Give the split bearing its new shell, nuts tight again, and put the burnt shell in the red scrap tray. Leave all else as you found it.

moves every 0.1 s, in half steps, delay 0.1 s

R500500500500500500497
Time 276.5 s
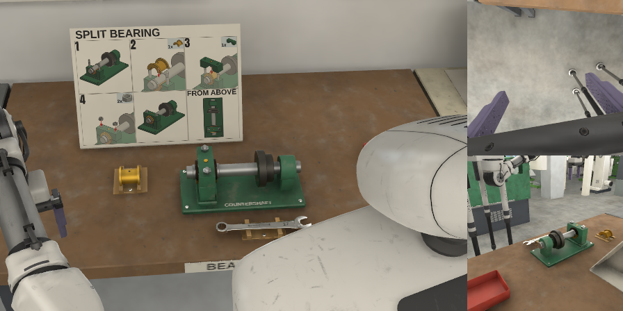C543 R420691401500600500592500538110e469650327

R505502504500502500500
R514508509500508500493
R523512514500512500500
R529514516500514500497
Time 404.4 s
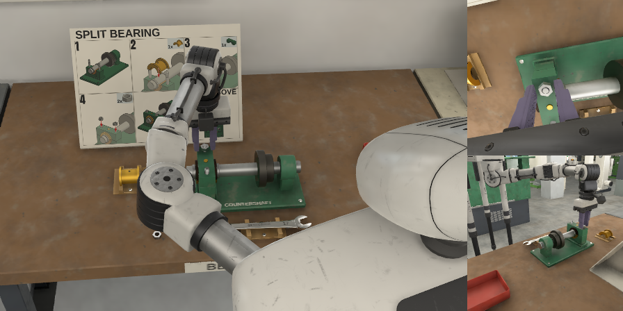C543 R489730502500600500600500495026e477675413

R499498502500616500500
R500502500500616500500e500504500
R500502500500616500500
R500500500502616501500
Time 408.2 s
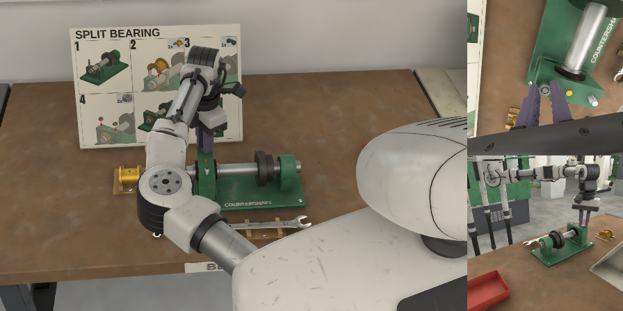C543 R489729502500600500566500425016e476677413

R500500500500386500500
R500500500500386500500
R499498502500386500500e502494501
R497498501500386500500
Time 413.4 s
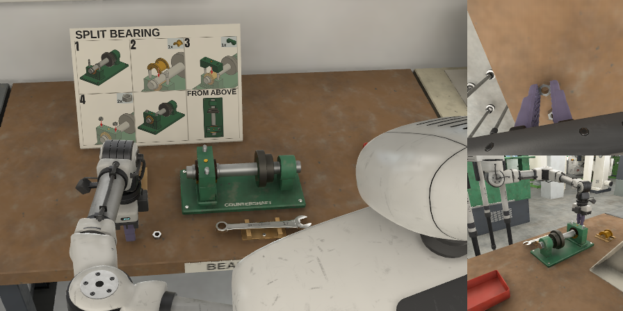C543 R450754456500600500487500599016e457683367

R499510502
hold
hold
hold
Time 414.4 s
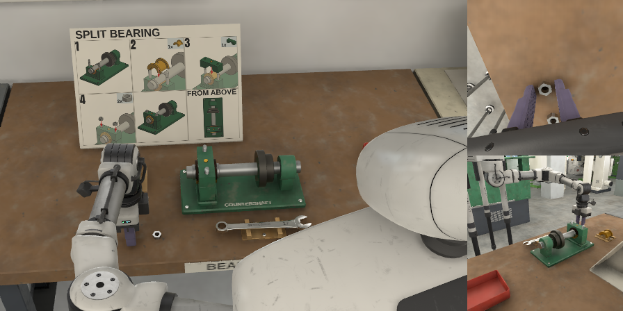C543 R450756457500600500487500599028e457685368

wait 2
R500482500e500484500
R502464501500500500515
R510446509
R519442519500500500530
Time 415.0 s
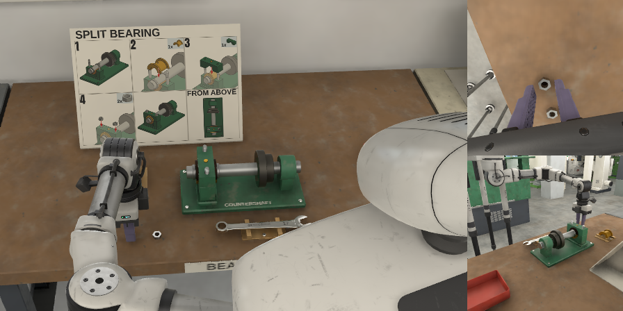C543 R451750457500600500487500599028e457681368

R528434532e507464525
R533436536500502500539
R540436540
R543442541500500500522
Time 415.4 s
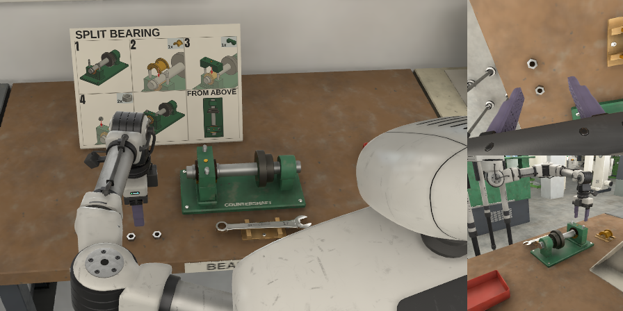C543 R457737464500600500488500599074e459675374

R550452546500500500500e514474549
R557464550500502500513
R568470562
R577474569500502500508e525486571
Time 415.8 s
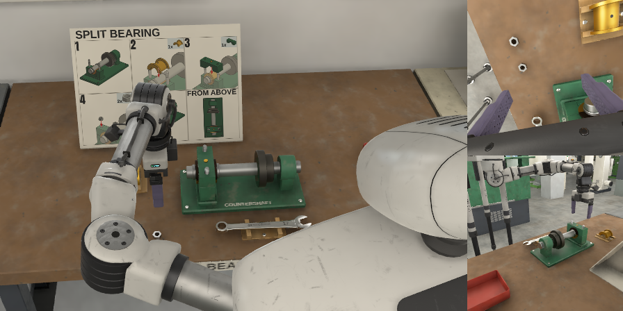C543 R469729474500600500489500599099e462671384

R578480569
R574484564500502500503
R563490552e530496558
R552492542
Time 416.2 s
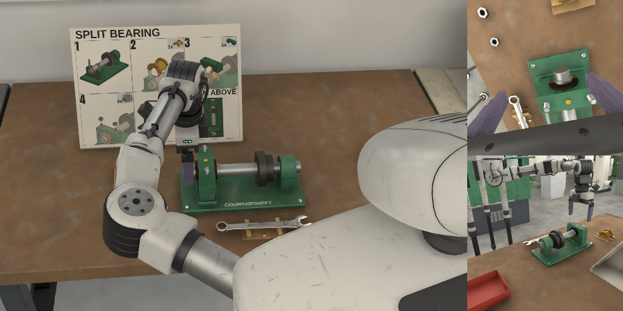C543 R484725487500600500490500599110e468669398

R536502531
R526510525
R516520516
R513522511
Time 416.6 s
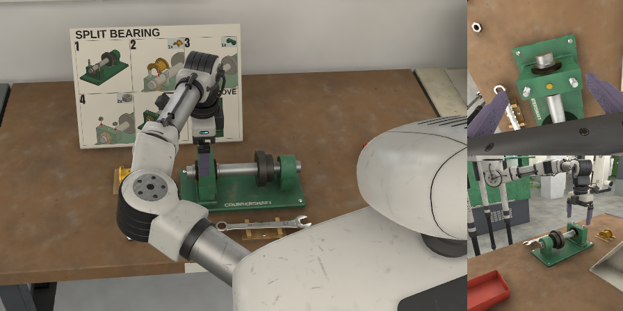C543 R489727492500600500490500599110e471670404

R509514505
R503506503
hold
hold
hold
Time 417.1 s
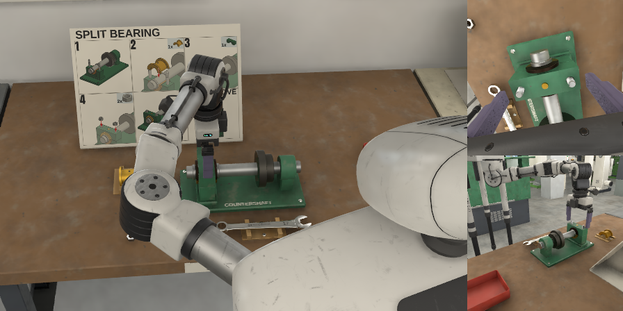C543 R490729493500600500490500599110e471671405

R498504499
R500510500
R500516500
R502520501e499504502
R500522500
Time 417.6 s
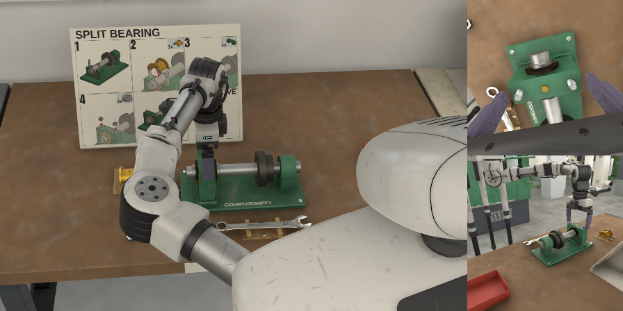C543 R490731493500600500490500599110e471672405

R500522500
R500522500
R500518500
R500516500
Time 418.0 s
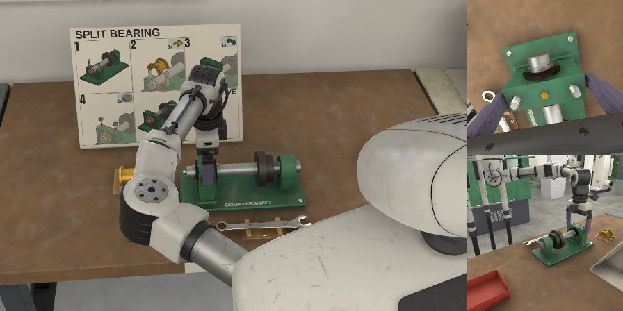C543 R490735493500600500490500599110e471674405

R498514499
R498510499
hold
hold
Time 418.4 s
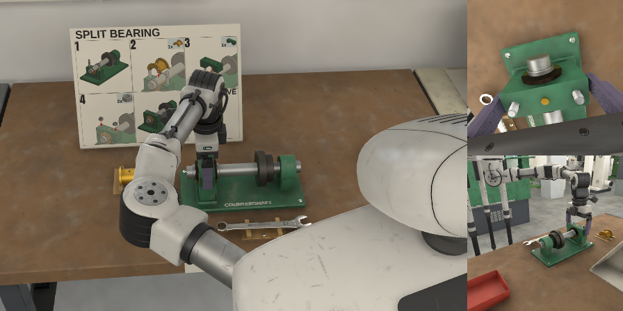C543 R490738493500600500490500599110e471675405

hold
R500500500500500500460
R500500500500500500460
R500500500500500500460
hold
R500500500500500500460
R500500500500500500490
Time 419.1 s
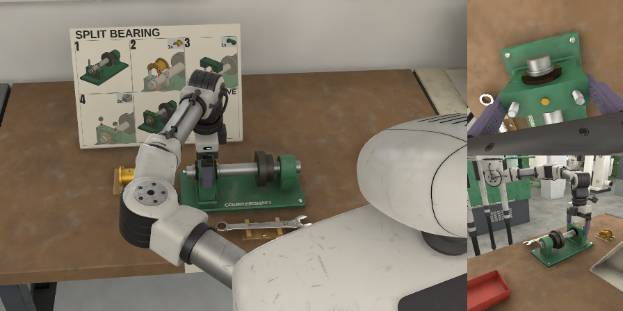C543 R490738493500600500490500599102e471675405

R500500500500500500490
R500500500500500500490
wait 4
R500498500
R502494501
R502492501
R500488500
R500486500
R500484500
R500488500
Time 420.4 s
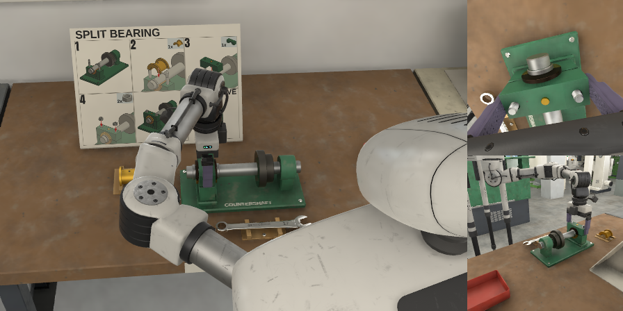C543 R490737493500600500490500599102e471675405

R500486500
hold
hold
hold
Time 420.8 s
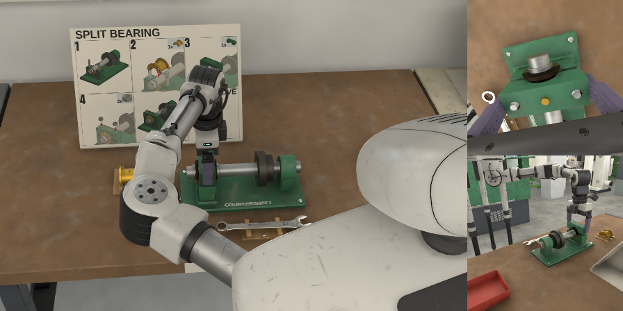C543 R490735493500600500490500599102e471674405

R500490500
R500482500
R500476500e503484499
R501476498
R501478498
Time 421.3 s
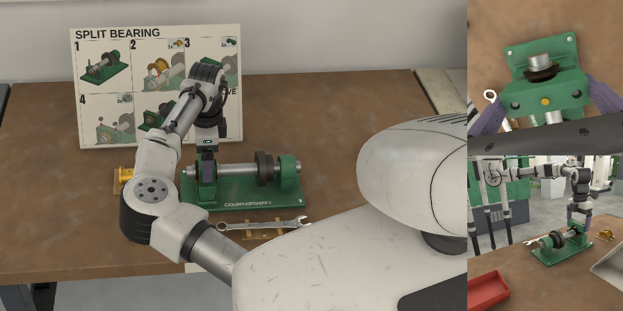C543 R490733493500600500490500599102e471673405

R502476501
R500478500
R500478500
R500478500
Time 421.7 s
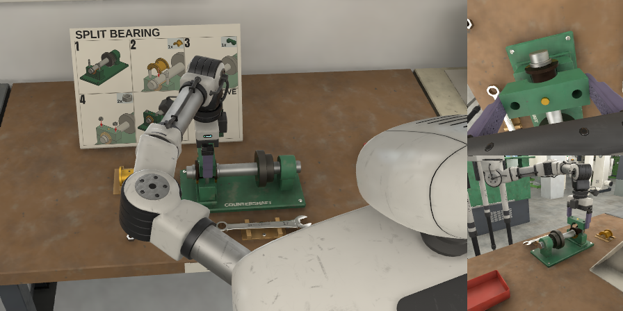C543 R490729493500600500490500599102e471671405

R500476500
R500476500
R498476499
R493478496
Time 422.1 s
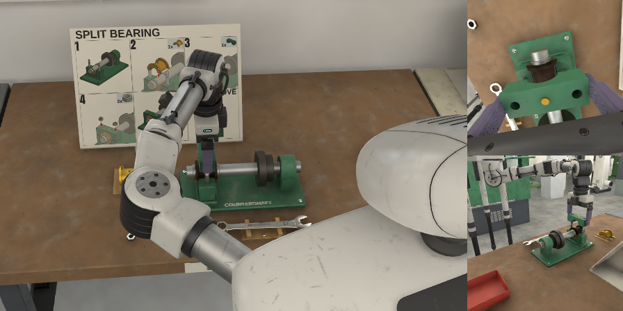C543 R490725493500600500490500599102e472669405

R484480491e497486491
R475482488
R471484486
R465488485
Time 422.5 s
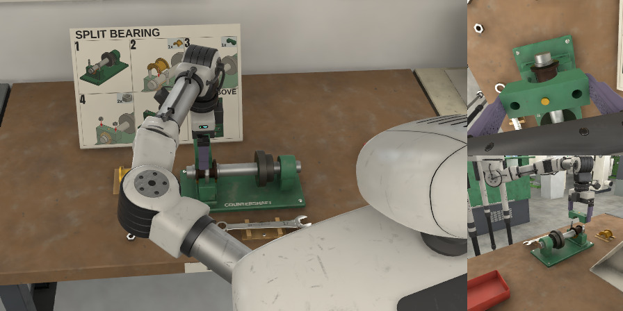C543 R487722491500600500490500599102e471667402

R459492483
R450496480e485498474
R443498475
R433502472
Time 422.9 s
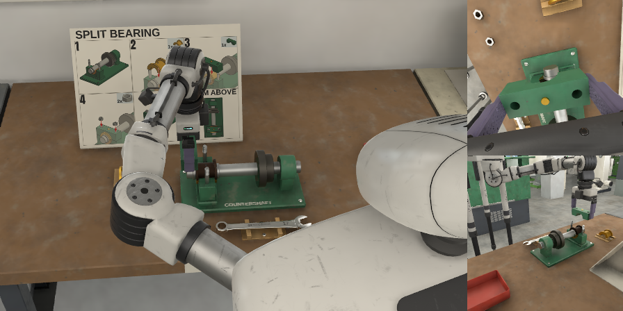C543 R479721488500600500490500599102e469668399

R426504470e485506468
R420508468
R415510464e486506466
R415516464
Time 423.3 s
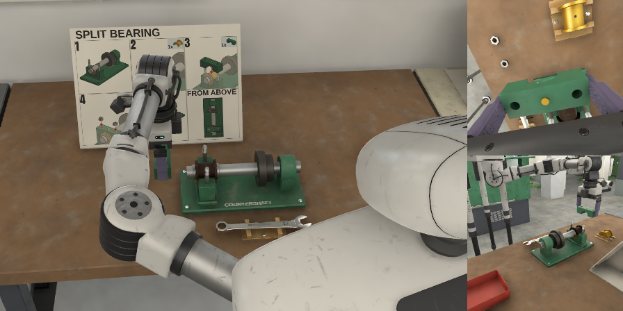C543 R463723482500600500490500599102e465670391

R412518465
R416520469e488514479
R419520470
R428522470
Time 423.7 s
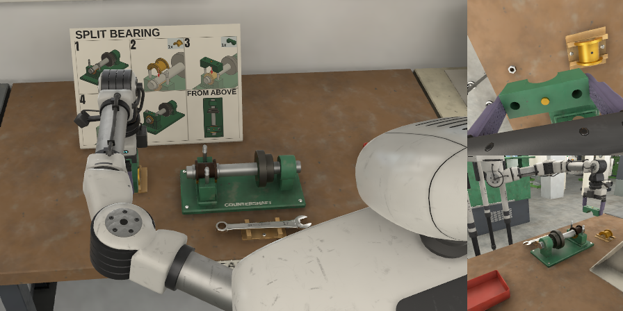C543 R447727476500600500490500599102e463672387

R437524473e495514490
R446530478
R452536480
R455548483
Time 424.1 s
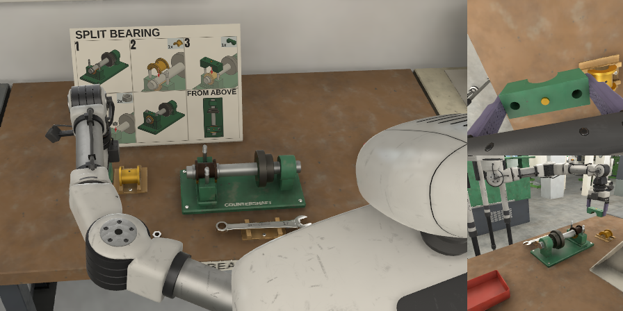C543 R434733471500600500490500599102e461675384

R461556485
R468558490e499528504
R477552493
R487538496
